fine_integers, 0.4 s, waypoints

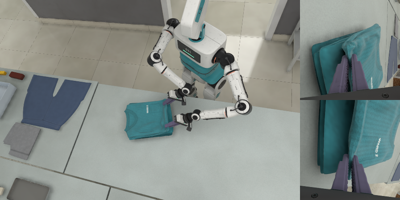R 445 20 902, 52 -43 -74, 57 -47 67, 8. L 562 159 902, 63 -53 -57, 43 -37 82, 8. Base. Camera 853 708 2540, -19 -43 -88, -72 67 -18
44454,1974,90225,22107,10354,3994,790,56163,15895,90156,20118,9326,4912,807,0,0,0

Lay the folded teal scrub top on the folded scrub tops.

44320,2067,90090,22139,10384,3966,511,56124,15980,89966,20199,9395,4817,459,-3,6,-1
